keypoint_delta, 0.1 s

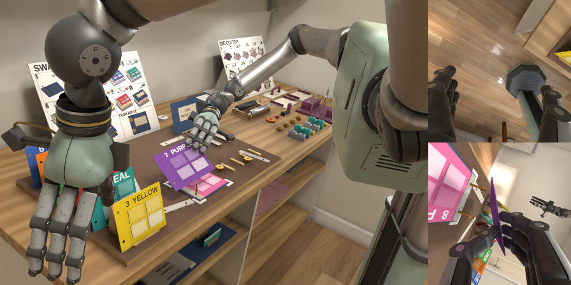R 14 483 971, -24 24 -94, 33 -89 -32, 0, tips 0 -8 144, 23 8 146, 0 8 147, -23 6 146. L -122 341 409, 0 100 0, 16 0 99, 126, tips 0 76 145, 23 -74 147, 0 -74 147, -23 -74 147. Base. Camera 610, 6 43 90, 99 -14 0

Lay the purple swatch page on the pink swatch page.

R515523535520479489509466495t500513494i500494497m500492497r500493497 L500500500501500500501500500 B500500500
